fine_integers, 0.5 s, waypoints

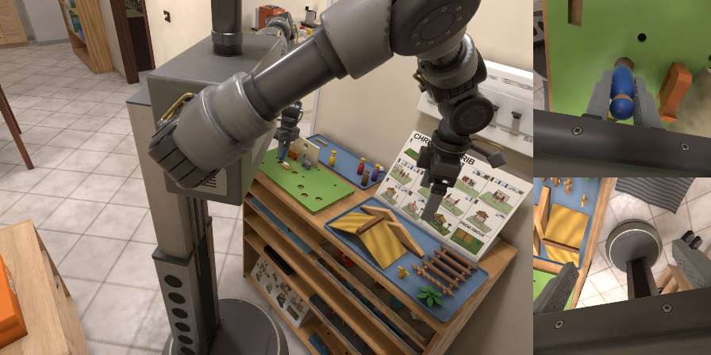R 518 -58 409, 0 0 -100, -11 -99 0, 110. L 96 556 72, -10 -11 -99, 62 77 -15, 23. Base. Camera 295 -685 862, -17 79 -59, 97 24 4
51797,-5811,40932,31366,-1719,-31,11000,9645,55567,7213,-10321,-29029,2103,2339,0,0,0

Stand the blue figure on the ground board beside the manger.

51681,-5935,40965,31377,-1722,-24,11000,9625,55403,6043,-10326,-29070,2031,31,-1,4,-3
